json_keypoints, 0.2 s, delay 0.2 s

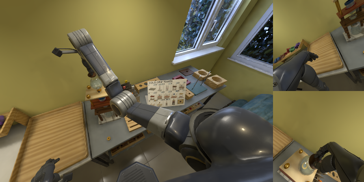R 660 10 536, 0 1 -100, 100 3 0, 10, tips 16 34 125, 25 58 126, 6 59 125, -10 43 56, -22 42 51. L 297 296 255, 12 3 -99, -95 -28 -13, 96, tips 15 12 123, 21 -106 124, 4 -106 125, -13 -107 122, -28 -104 102. Base. Head -26 46. Camera 106 -34 860, 63 -30 -72, -44 -90 0
{"right": {"points": [660.8, 9.0, 655.5, 645.7, 9.5, 535.6, 675.3, 10.3, 535.5], "thumb": [16.3, 34.2, 125.0], "index": [24.8, 58.4, 126.4], "middle": [6.4, 59.1, 125.2], "ring": [-10.3, 43.0, 56.0], "little": [-21.9, 41.7, 51.1]}, "left": {"points": [281.7, 291.5, 373.9, 241.5, 279.2, 247.4, 351.8, 312.0, 262.4], "thumb": [15.1, 12.1, 123.1], "index": [21.1, -105.7, 124.2], "middle": [4.0, -106.2, 125.3], "ring": [-12.5, -106.9, 121.6], "little": [-28.1, -104.4, 102.2]}, "base": [0.0, 0.0, 0.000], "head": [-0.450, 0.798]}

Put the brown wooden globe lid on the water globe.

{"right": {"points": [658.6, 5.7, 639.7, 648.9, 8.1, 519.7, 668.9, 8.6, 519.7], "thumb": [16.3, 45.2, 121.0], "index": [22.2, 50.4, 123.4], "middle": [6.3, 54.7, 123.4], "ring": [-10.6, 42.5, 55.5], "little": [-21.2, 40.8, 52.0]}, "left": {"points": [281.6, 291.4, 373.9, 241.4, 279.1, 247.4, 351.7, 311.9, 262.4], "thumb": [15.0, 12.0, 123.1]}, "base": [0.0, -0.1, 0.000], "head": [-0.449, 0.798]}
